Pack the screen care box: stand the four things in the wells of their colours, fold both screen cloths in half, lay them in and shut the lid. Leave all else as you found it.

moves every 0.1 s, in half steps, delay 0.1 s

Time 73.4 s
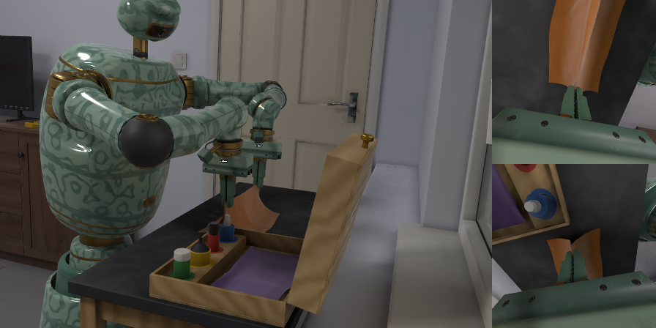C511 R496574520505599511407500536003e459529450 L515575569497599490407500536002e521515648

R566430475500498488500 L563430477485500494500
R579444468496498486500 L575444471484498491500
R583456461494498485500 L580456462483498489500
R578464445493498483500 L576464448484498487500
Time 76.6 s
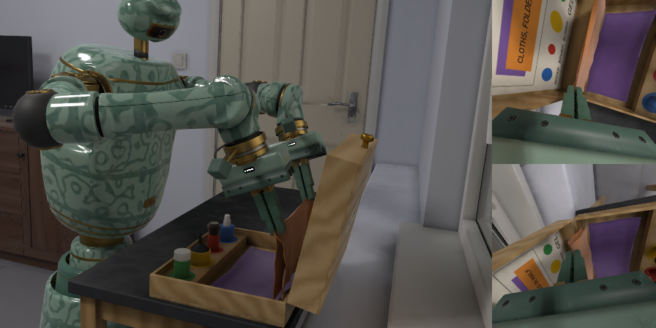C511 R519565431542591499414540531003e423524431 L537566481527589463414540531002e510519573

R464542512505500512500 L465544515505500512500
R455542516507500517500 L455542516507500517500
R449538518508500518500 L451538519508500518500
R448538520507500520500 L448538520507500520500
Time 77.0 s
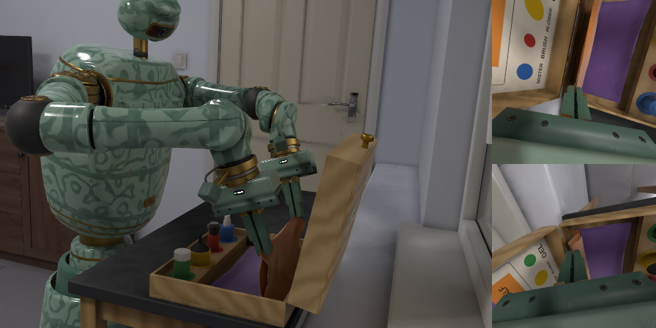C511 R510576434532595503410529532003e419525430 L528577484518593467410529532002e511523575

R451538519507500520500 L451538519507500520500
R451540519507500520500 L451540519507500520500
R452542517507500520500 L454542518507500520500
R452542517507500520500 L454544518507500520500
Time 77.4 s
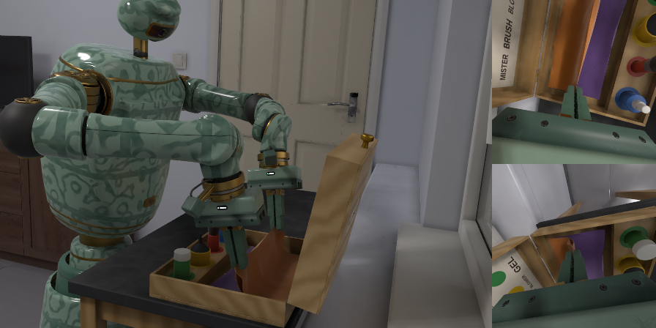C511 R501583437520598508407516533003e417527430 L519584487506595470407516533002e511528576

R454542518508500523500 L454542518509500521500
R457540515507500520515 L456540517507500520515
R474524511505500512500 L472524510504500514500
R491502504 L491502504
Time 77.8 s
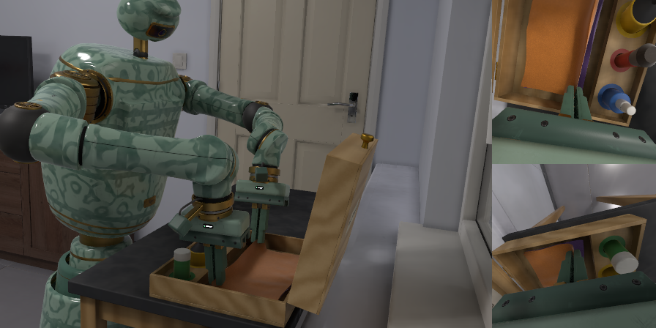C511 R492592440506599513406501534018e416529430 L510593490492597475406501533017e511533577

R499472502 L500472500
R503450499 L504450500
R508432498499500497500 L508432498499500497500
R514426496498500495500 L512424495498500495500e505448498
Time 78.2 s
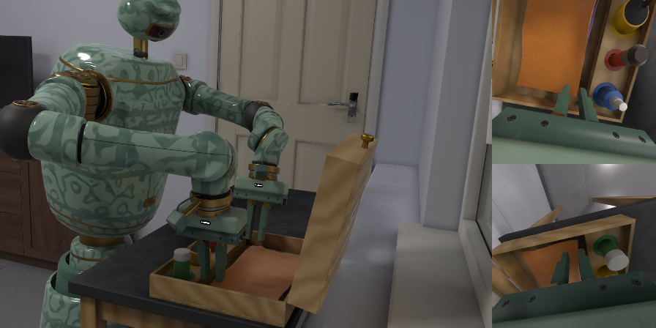C511 R492585440506599513406501534018e416526430 L510586490492597475406500533017e511529577

R517420493498500492500 L517420493498500492500
R519422494496500491500 L517422493497500489500
R516438495497500494500 L514440496498500492500
R511460497497500496500 L508458498498500495500
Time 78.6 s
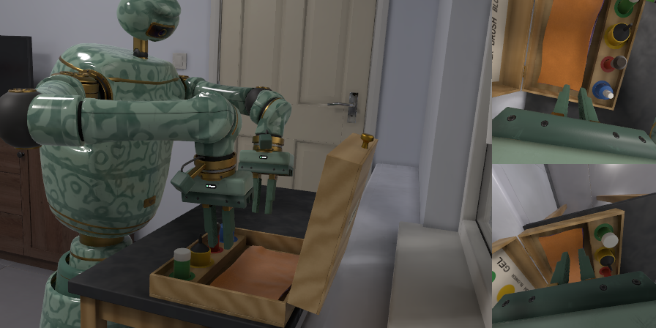C511 R496570439511599511406507534018e417521430 L514570489498596473406507533017e512519576

R505478498499500497500 L505478498
R503488499 L503486499
R500494500
hold
